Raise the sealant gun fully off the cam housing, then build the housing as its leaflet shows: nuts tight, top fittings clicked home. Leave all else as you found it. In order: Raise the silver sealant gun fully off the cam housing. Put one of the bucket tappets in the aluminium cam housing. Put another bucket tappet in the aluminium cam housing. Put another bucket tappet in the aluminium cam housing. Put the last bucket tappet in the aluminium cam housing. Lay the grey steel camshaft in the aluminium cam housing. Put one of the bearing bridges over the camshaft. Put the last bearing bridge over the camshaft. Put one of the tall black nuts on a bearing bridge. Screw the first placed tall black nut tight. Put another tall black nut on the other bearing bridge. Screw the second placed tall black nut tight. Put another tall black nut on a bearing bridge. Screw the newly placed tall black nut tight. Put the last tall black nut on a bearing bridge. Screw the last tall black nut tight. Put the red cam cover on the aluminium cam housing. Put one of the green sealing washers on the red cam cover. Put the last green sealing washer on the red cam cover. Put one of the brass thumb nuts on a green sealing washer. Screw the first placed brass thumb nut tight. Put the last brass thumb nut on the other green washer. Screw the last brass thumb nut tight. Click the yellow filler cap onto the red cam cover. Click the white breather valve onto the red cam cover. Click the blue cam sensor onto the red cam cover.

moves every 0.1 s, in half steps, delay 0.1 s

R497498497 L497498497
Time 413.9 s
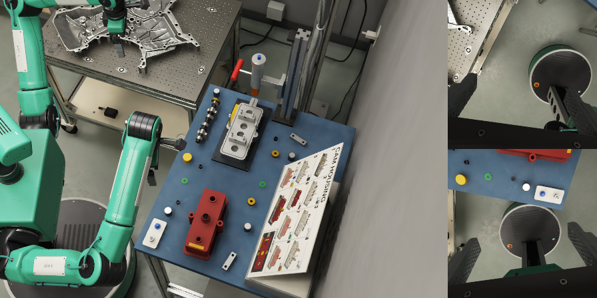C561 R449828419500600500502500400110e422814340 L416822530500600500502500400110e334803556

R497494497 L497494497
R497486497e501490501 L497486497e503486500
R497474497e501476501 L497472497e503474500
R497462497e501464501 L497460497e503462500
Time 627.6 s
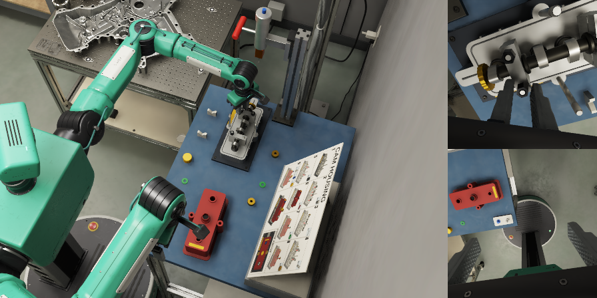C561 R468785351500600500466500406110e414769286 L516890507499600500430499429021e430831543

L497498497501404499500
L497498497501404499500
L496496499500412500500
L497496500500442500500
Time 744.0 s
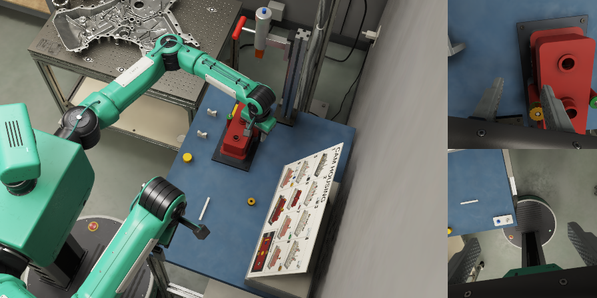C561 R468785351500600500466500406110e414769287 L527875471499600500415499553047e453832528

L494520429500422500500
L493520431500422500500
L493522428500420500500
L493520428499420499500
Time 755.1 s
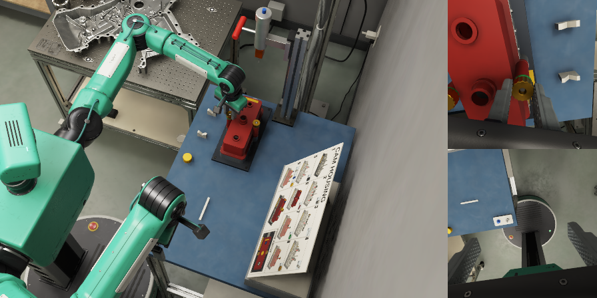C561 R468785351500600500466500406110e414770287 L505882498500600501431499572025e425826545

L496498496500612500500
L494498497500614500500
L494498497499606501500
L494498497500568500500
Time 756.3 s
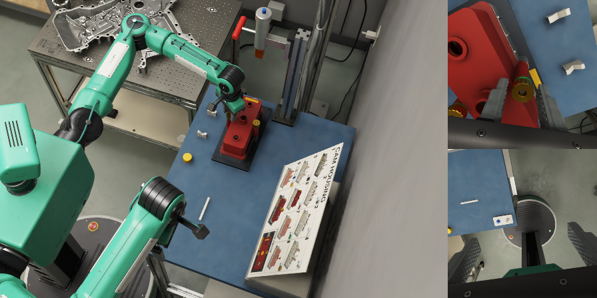C561 R468785351500600500466500406110e414770287 L505882497500600500433500574036e424826545

L499498499500392500500
L499498499500390500500e504508499
L496498499500392500500
L496496499500392500500
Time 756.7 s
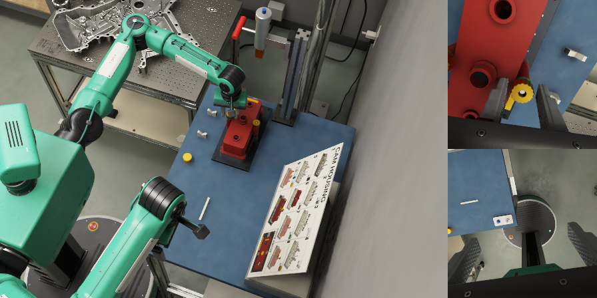C561 R468785351500600500466500406110e414770287 L505883497499600500400499505036e425826545

L499496499500392500500
L499498499500392500500
L497498497500392500500
L496498499500392500500
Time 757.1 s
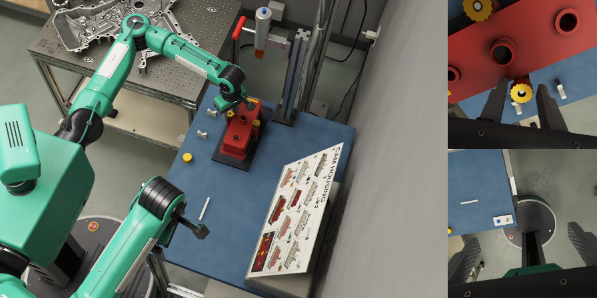C561 R468785351500600500466500406110e414770287 L505882497499600500425499433036e425826545

L497498500500392500500
L497498500500390500500
L499498499500392500500
L497498497500392500500
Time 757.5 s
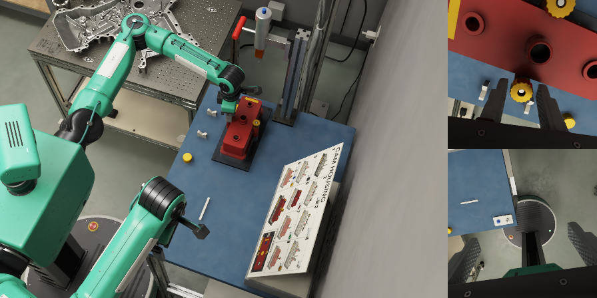C561 R468785351500600500466500406110e414770287 L505883497500600499494499400036e424826545

L497498497500392500500
L497496500500390500500
L497496500501392499500
L497498500501390499500
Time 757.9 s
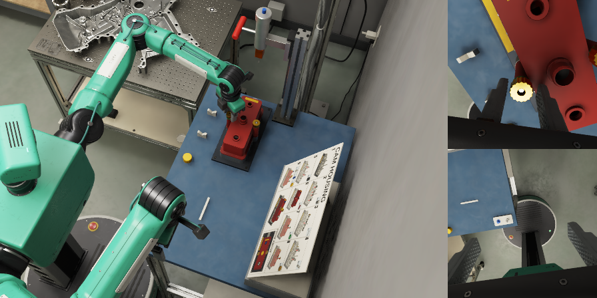C561 R468785351500600500466500406110e414770287 L505882497500600500567500425036e424826545

L497498500500392500500
L497496500500392500500
L499496499500390500500
Re504502501 L497498497500392500500e504510499
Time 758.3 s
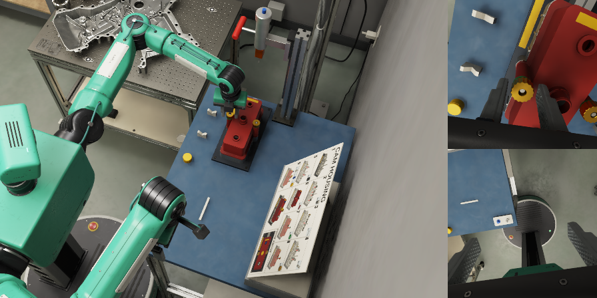C561 R468785351500600500466500406110e414770287 L505882498500600500600500495036e424826545

L496498499500400500500
L499496499500434497500
L497500500501474499500
hold
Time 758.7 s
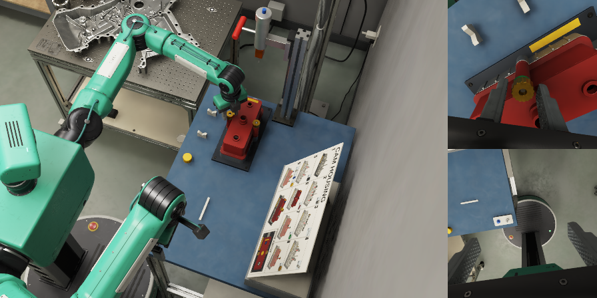C561 R468785351500600500466500406110e414770287 L505883497501600500587499550036e424826545

L497498497500500500500
hold
L497498500500508500464
L497496500500544500500
L496496499500582500500
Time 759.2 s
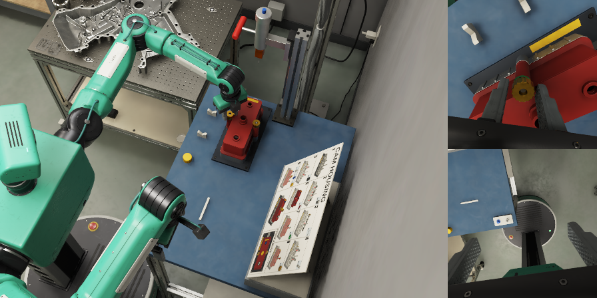C561 R468785351500600500466500406110e414770287 L505883497500600500587499549027e424826545

L496496499500604500500
L496496499500608500500
L497496500500610500500
L497496500500608500500
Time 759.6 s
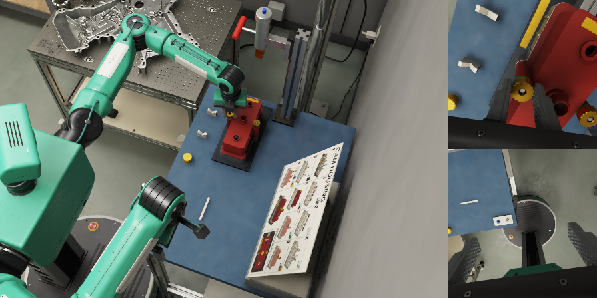C561 R468785351500600500466500406110e414770287 L505883497501600500599499483027e424826545

L497496500500608500500
L499496499500608500500
L499496499500608500500
L499496499500608500500
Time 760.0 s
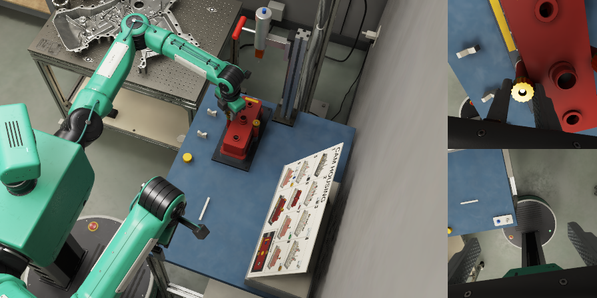C561 R468785351500600500466500406110e414770287 L505883497500600500558499419027e424826545

L499496499500608500500
L499496499500608500500
L499496499500610500500
L497496497500608500500
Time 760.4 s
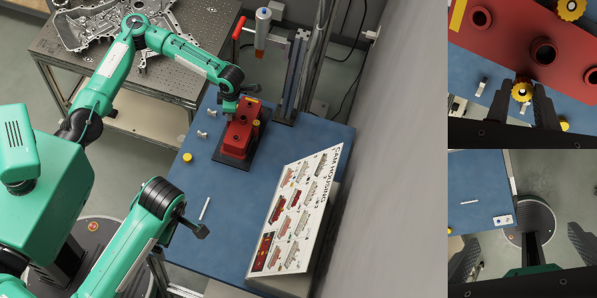C561 R468785351500600500466500406110e414770287 L505883498500600499484499401027e424826545

L497496497500608500500
L497496497500610500500
L499496496500610500500
L497496494500608500500
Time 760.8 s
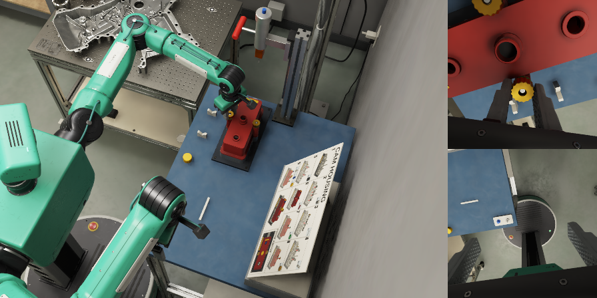C561 R468785351500600500466500406110e414770287 L505883498499600500419499442027e424826545

L497496494499608499500
L497496494499608499500
L496496496500610500500
L496496496500608500500
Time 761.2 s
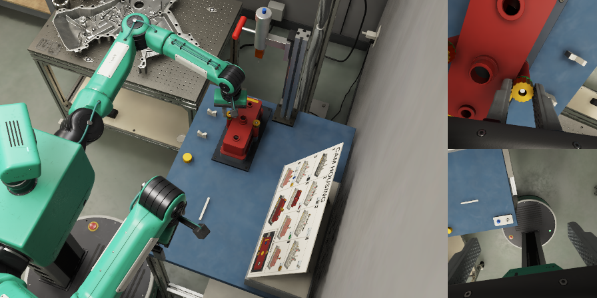C561 R468785351500600500466500406110e414770287 L505883498500600500401500516027e424826545

L496496496500608500500
L496496496499610501500
L494496497499608501500
L494496497500610500500
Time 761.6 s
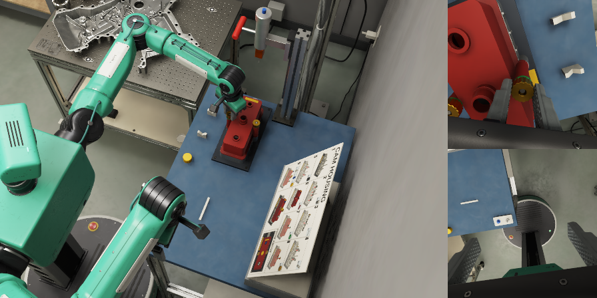C561 R468785351500600500466500406110e414770287 L505883498500600501442499581027e425826545

L494496497500610500500
L494496497500600500500
L494496497500564500500
L496496499500518500515
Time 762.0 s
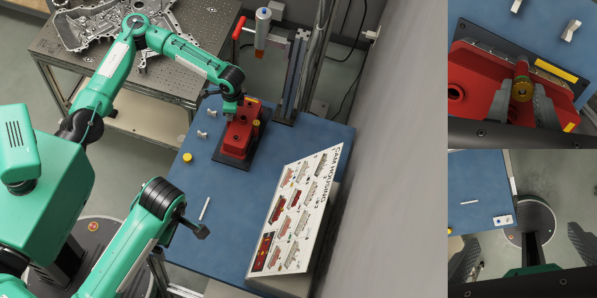C561 R468785351500600500466500406110e414770287 L505883498500600501515499599027e424826545

L496496499500462500509
L496496499500418500500
L496498499500396500500
L499498499500390500500
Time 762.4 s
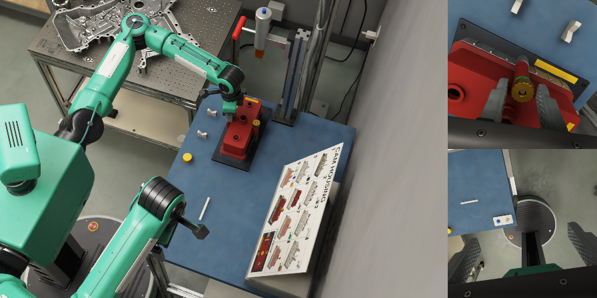C561 R468785351500600500466500406110e414770287 L505883498500600501497499600036e424825545

L499498499500392500500
L497498497500392500500
L496498499500390500500
L496496499500390500500e506508500
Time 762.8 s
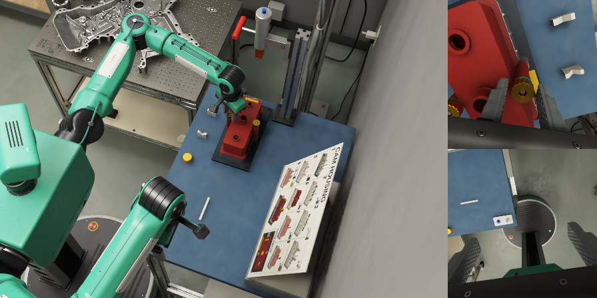C561 R468785351500600500466500406110e414770287 L505883497500600500427500568036e424826545

L497496500500392500500
L499498499500392500500
L497498500500390500500
L499498499500390500500
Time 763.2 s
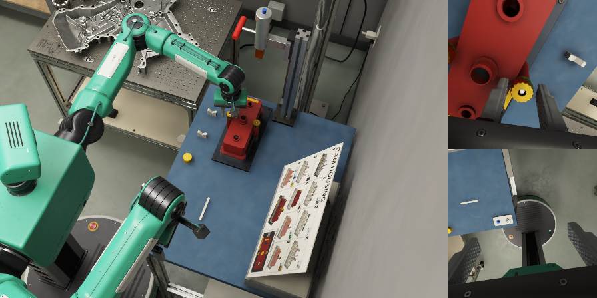C561 R468785351500600500466500406110e414770287 L505883497500600500400500497036e424826545

L499498499500390500500
L497498497500394500500
L496498499500394500500
L497496500500392500500
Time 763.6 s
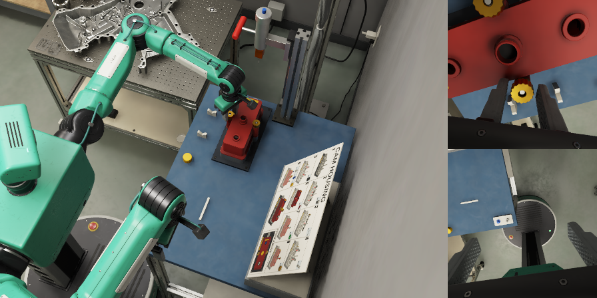C561 R468785351500600500466500406110e414770287 L505883497500600500432500426036e424826545

L497496500500390500500
L497498497500392500500
L497498497500394500500
L499496499500392500500
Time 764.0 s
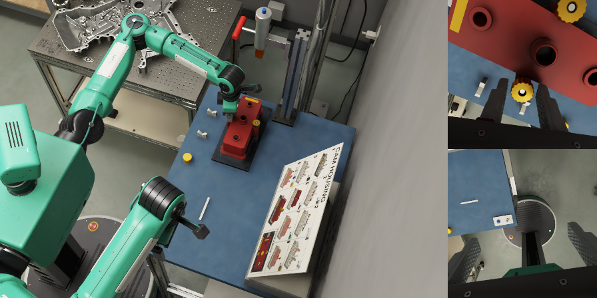C561 R468785351500600500466500406110e414770287 L505883498500600500504500400036e424826545

L497496500500392500500
L497498500500390500500
L497498500501390499500
L499498499501392499500
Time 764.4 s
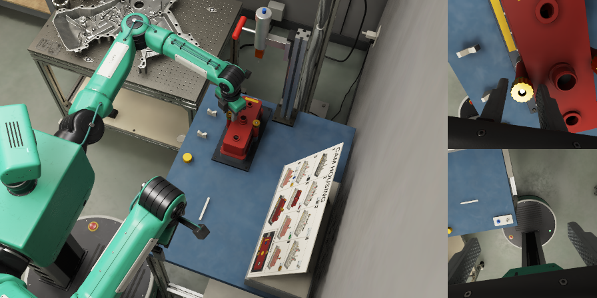C561 R468785351500600500466500406110e414770287 L505883498500600500574500433036e424825545

L497496497500394500500
L496496499499394499500
L497496500500392500500
Re504502501 L497498500500400500500e504512499
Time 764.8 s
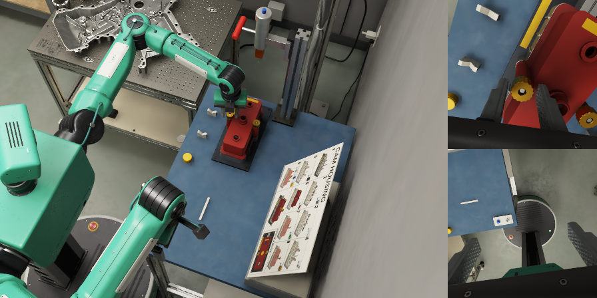C561 R468785351500600500466500406110e414770287 L505883498500600500600500504036e424825545

L499498499500436500500
L499496499501470499500
hold
hold
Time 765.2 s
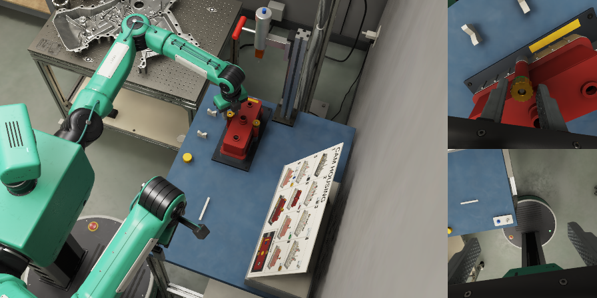C561 R468785351500600500466500406110e414770287 L505883498500600500586500550036e424826545

L497496500500544500464
L497498500500588500500
L499498499499608499500
L499498499500608500500
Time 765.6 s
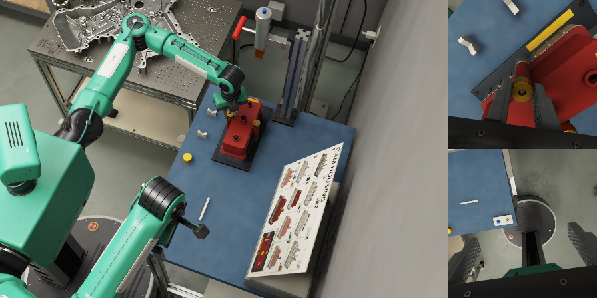C561 R468785351500600500466500406110e414770287 L505883498500600500597500523025e424826545

L497498497500610500500
L497498497500610500500
L496498499500608500500
L496498499500608500500
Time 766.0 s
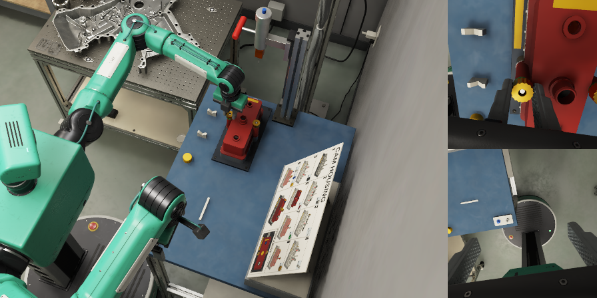C561 R468785351500600500466500406110e414770287 L505883498500600500585500447025e424826545

L496498499500608500500
L496498499500608500500
L496498499500608500500
L496498499500610500500
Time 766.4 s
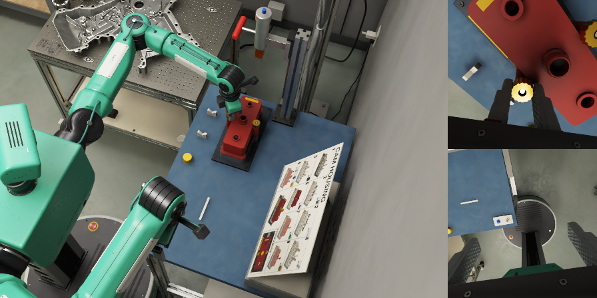C561 R468785351500600500466500406110e414770287 L505883498500600500523500403025e424826545

L496498499500608500500
L496498499500608500500
L496498499500610500500
L496498499500610500500
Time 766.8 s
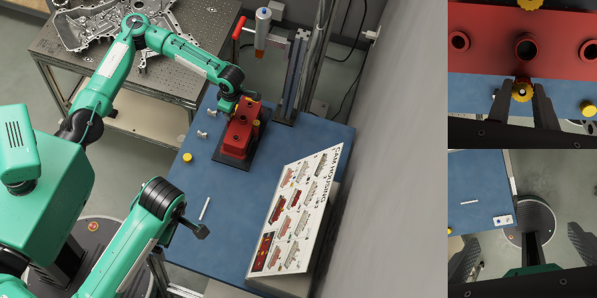C561 R468785351500600500466500406110e414770287 L505883498500600500447500415025e424826545

L496498499500608500500
L496498499500608500500
L496498499500608500500
L496498499501608501500
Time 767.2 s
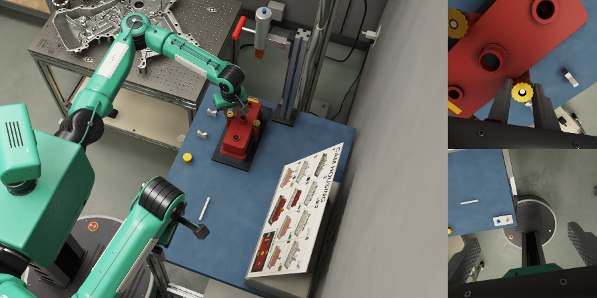C561 R468785351500600500466500406110e414770287 L505883497500600500402500478025e424826545

L496498499501608501500
L497498500500608500500
L497498500500608500500
L497498500500608500500
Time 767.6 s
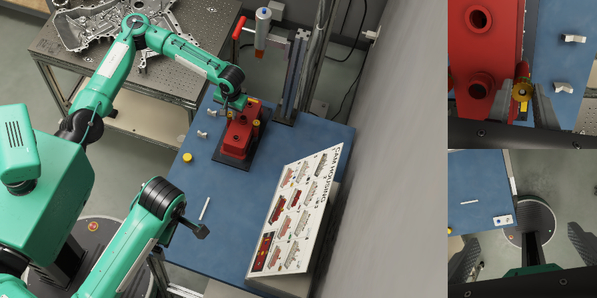C561 R468785351500600500466500406110e414770287 L505883497500600500415500553025e424826545

L497498500500608500500
L497500500500608500500
L497500500500608500500
L497500500500600500500
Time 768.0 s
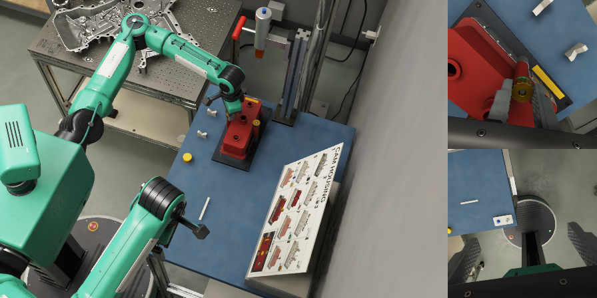C561 R468785351500600500466500406110e414770287 L505883498500600500478500597025e424826545

L497500500500564500500
L497500497500518500515
L497500497500462500511
L496498499500416500500
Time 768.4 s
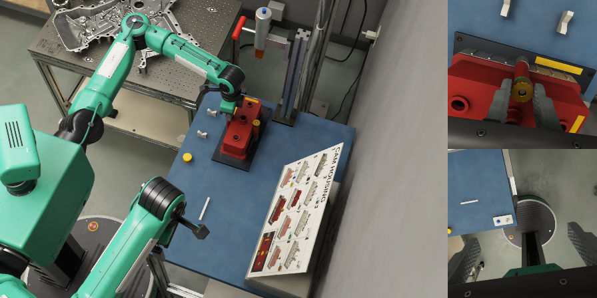C561 R468785351500600500466500406110e414770287 L505883498500600500524500597038e424826545

L497496500501394499500
L499496499501392499500
L497498497500392500500
L497498497500392500500
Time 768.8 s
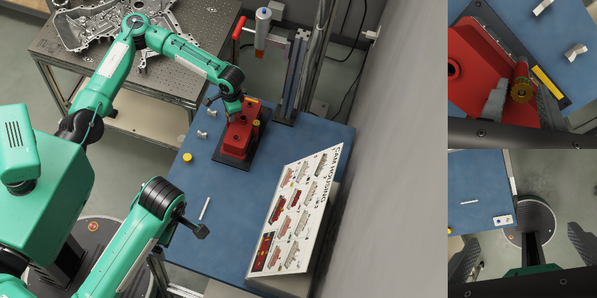C561 R468785351500600500466500406110e414770287 L505883498500600501458499591036e424825545

L499498499500392500500
L499496499500392500500
Re504502501 L497496500500392500500e503510500
L497496500500392500500
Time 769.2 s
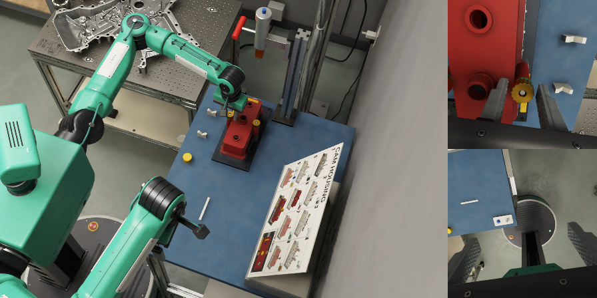C561 R468785351500600500466500406110e414770287 L505883497499600500406499535036e425826545

L499496499500386500500
L496500499500386500500
L496498499500390500500
L497498500500392500500
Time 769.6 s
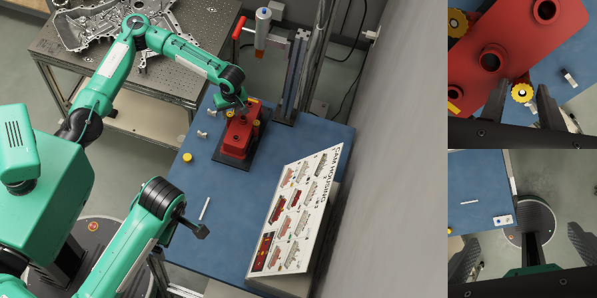C561 R468785351500600500466500406110e414770287 L505883497500600499409499458036e424826545

L497498500500392500500
L499498499500392500500
L497496497500392500500
L497498497500392500500
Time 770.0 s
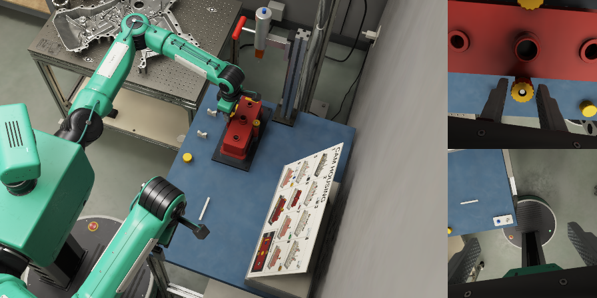C561 R468785351500600500466500406110e414770287 L505883498500600499465499406036e424826545

L497498497500394500500
L499498499500390500500
L497498500500392500500
L497498500500392500500
